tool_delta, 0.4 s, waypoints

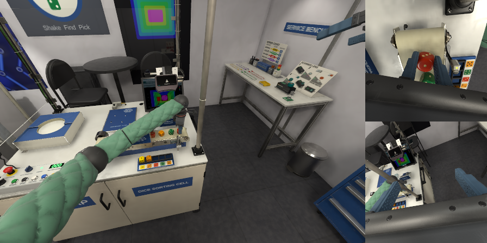R 436 59 453, -22 49 84, 98 14 17, 110. L -15 614 692, -2 100 0, -12 0 -99, 30. Base. Camera 1603, 0 62 79, 100 0 0

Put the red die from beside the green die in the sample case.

R500500500500500500500 L500501492500500500470 B500500500
